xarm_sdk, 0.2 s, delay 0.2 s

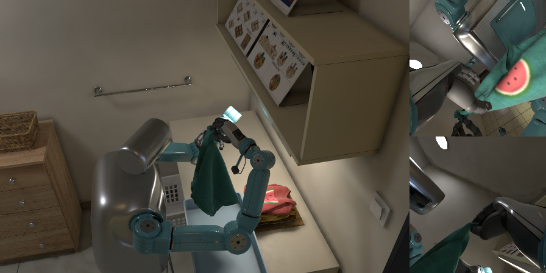R 369 -3 580, -46 79 -41, -21 35 91, 0, tips 15 41 123, 20 56 125, 4 54 124. L 369 61 449, -13 -99 0, 99 -13 0, 61, tips 15 -9 124, 21 -84 125, 4 -86 125. Base. Camera 136 -1081 1378, 14 79 -60, 98 -20 -3
right.set_servo_cartesian([368.6, -2.5, 579.6, 114.2, 0.2, -149.7])
right.set_gripper_position(0)
right.move_thumb(14.9, 40.9, 122.6)
right.move_index(20.4, 56.2, 125.1)
right.move_middle(4.4, 54.0, 124.0)
left.set_servo_cartesian([369.4, 60.6, 448.9, -162.3, 89.8, 99.9])
left.set_gripper_position(540)
left.move_thumb(15.2, -9.1, 124.2)
left.move_index(21.1, -84.5, 125.2)
left.move_middle(3.9, -85.7, 125.3)
base.move(0.0, 0.0, 0.0)

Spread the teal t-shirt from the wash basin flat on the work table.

right.set_servo_cartesian([368.7, -2.6, 580.1, 114.2, 0.2, -149.7])
right.move_thumb(17.0, 53.2, 117.5)
right.move_index(20.1, 45.2, 120.9)
right.move_middle(4.6, 51.6, 122.6)
left.set_servo_cartesian([365.7, 35.6, 447.5, -167.9, 89.8, 94.4])
left.set_gripper_position(475)
left.move_thumb(15.2, -14.5, 124.3)
left.move_index(21.1, -79.9, 125.2)
left.move_middle(3.9, -82.6, 125.3)
